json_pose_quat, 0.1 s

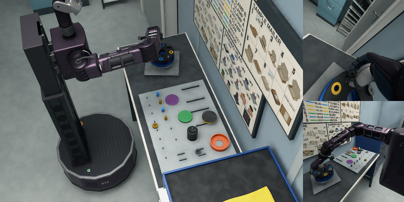R 492 134 118, 0 0 -100, 37 93 0, 24, tips 13 20 105, 20 58 105, 5 56 106, -9 34 56, -17 33 50. Base. Camera 129 -1400 1577, 12 61 -78, 96 -28 -7
{"arm": {"position": [0.492, 0.134, 0.118], "rotation": [0.002, -0.188, -0.982, -0.002], "gripper": 0.024, "thumb": [0.013, 0.020, 0.105], "index": [0.020, 0.058, 0.105], "middle": [0.005, 0.056, 0.106], "ring": [-0.009, 0.034, 0.056], "little": [-0.017, 0.033, 0.050]}, "base": [0.000, 0.000, 0.000]}

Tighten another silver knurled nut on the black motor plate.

{"arm": {"rotation": [0.002, -0.189, -0.982, -0.001], "gripper": 0.017, "thumb": [0.012, 0.020, 0.105], "index": [0.020, 0.053, 0.105], "middle": [0.005, 0.050, 0.106], "ring": [-0.009, 0.034, 0.055]}}
